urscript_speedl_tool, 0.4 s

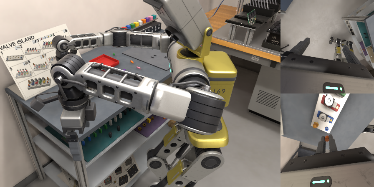R -340 671 1005, 1 100 0, 100 -1 -8, 13. L -153 488 469, 0 100 0, 0 0 100, 110. Base. Camera 805, 0 59 81, 100 -1 0

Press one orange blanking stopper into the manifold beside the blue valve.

speedl(in_tool([-0.004, -0.003, 0.022, 0.00, 0.00, 0.00]), a=5) # right
rq_move(234) # right
speedl(in_tool([0.000, 0.000, 0.000, 0.00, 0.00, 0.00]), a=5) # left
rq_move(0) # left
set_base([0.000, 0.000, 0.000])
